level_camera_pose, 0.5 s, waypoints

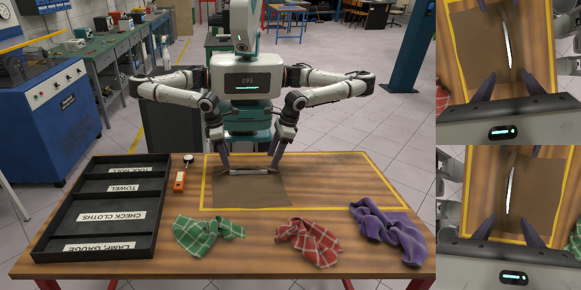R 20 629 890, 24 97 0, -1 1 -100, 70. L 206 628 886, -24 97 0, 1 0 100, 70. Base. Camera 1535, -1 53 85, 100 2 0
R505657472524597500499501400070 L551657471476597500501500600070 B500500500

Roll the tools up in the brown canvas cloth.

R508660474530595499498500400055 L546661474471596500500500600055
